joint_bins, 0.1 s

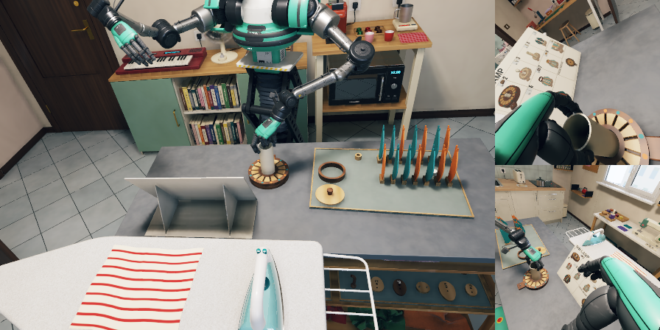R joints 81 26 -20 54 81 -113 -18, 533 -213 1339, -34 26 -90, 59 81 1, 96, tips 15 -12 123, 21 106 124, 4 106 125, -13 107 122, -28 104 102. L joints 35 59 -59 107 58 -43 3, 444 178 936, 0 -1 -100, -76 65 -1, 55, tips 15 -11 125, 24 -81 125, 6 -82 125, -10 -43 56, -22 -42 50. Torso joints 406. Base. Camera 1414 710 1764, -65 -42 -63, -45 88 -13

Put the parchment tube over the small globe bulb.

128 128 128 128 128 128 128 255 128 128 128 128 128 128 128 128 128 128 128 128 128 128 128 128 128 128 128 128 128 128 168 128 131 128 128 124 128 128 125 128 128 129 129 128 128 128 128 128 128 128
